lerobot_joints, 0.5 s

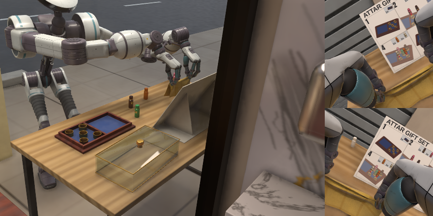R joints 130 -14 -88 79 54 -81 82, 679 450 126, 4 9 -100, 97 25 6, 0, tips 19 52 151, 26 67 154, 6 65 153. L joints 35 66 28 112 62 -84 25, 638 607 124, 8 -6 -100, -97 -25 -6, 0, tips 22 -48 153, 31 -64 155, 6 -60 152. Torso joints 282. Camera 2057 -652 803, -72 54 -43, 57 82 7
{"right_j1.pos": 129.8, "right_j2.pos": -13.8, "right_j3.pos": -87.5, "right_j4.pos": 79.2, "right_j5.pos": 54.3, "right_j6.pos": -80.7, "right_j7.pos": 82.3, "right_grip.pos": 0, "right_thumb_x.pos": 18.8, "right_thumb_y.pos": 52.1, "right_thumb_z.pos": 151.1, "right_index_x.pos": 25.7, "right_index_y.pos": 66.8, "right_index_z.pos": 154.2, "right_middle_x.pos": 5.8, "right_middle_y.pos": 64.9, "right_middle_z.pos": 153.3, "left_j1.pos": 35.0, "left_j2.pos": 65.9, "left_j3.pos": 27.8, "left_j4.pos": 112.4, "left_j5.pos": 61.5, "left_j6.pos": -83.8, "left_j7.pos": 24.6, "left_grip.pos": 0, "left_thumb_x.pos": 21.5, "left_thumb_y.pos": -47.6, "left_thumb_z.pos": 153.5, "left_index_x.pos": 30.6, "left_index_y.pos": -64.5, "left_index_z.pos": 155.5, "left_middle_x.pos": 5.6, "left_middle_y.pos": -59.8, "left_middle_z.pos": 152.2, "t1.pos": 281.7}

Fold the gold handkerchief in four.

{"right_j1.pos": 130.1, "right_j2.pos": -12.7, "right_j3.pos": -90.7, "right_j4.pos": 85.3, "right_j5.pos": 45.1, "right_j6.pos": -80.6, "right_j7.pos": 89.1, "right_grip.pos": 0, "right_thumb_x.pos": 25.2, "right_thumb_y.pos": 80.1, "right_thumb_z.pos": 137.6, "right_index_x.pos": 29.1, "right_index_y.pos": 44.6, "right_index_z.pos": 144.1, "right_middle_x.pos": 6.8, "right_middle_y.pos": 56.6, "right_middle_z.pos": 149.3, "left_j1.pos": 30.7, "left_j2.pos": 59.0, "left_j3.pos": 34.2, "left_j4.pos": 117.4, "left_j5.pos": 55.2, "left_j6.pos": -79.1, "left_j7.pos": 21.8, "left_grip.pos": 0, "left_thumb_x.pos": 25.7, "left_thumb_y.pos": -83.9, "left_thumb_z.pos": 136.8, "left_index_x.pos": 27.8, "left_index_y.pos": -37.4, "left_index_z.pos": 142.2, "left_middle_x.pos": 6.9, "left_middle_y.pos": -54.3, "left_middle_z.pos": 148.5, "t1.pos": 281.7}
